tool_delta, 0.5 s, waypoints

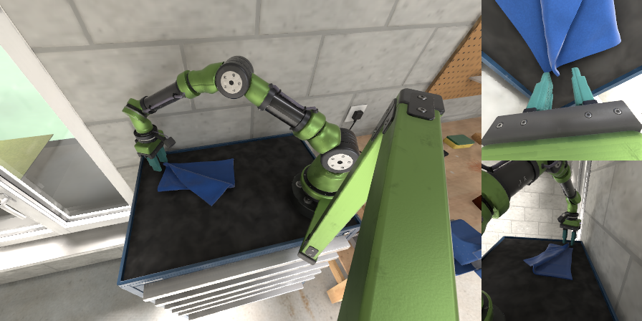R -296 512 477, 0 100 0, -23 0 -97, 35. Camera 547, 0 72 69, 100 0 0

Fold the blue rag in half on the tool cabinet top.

R517506475500500489515
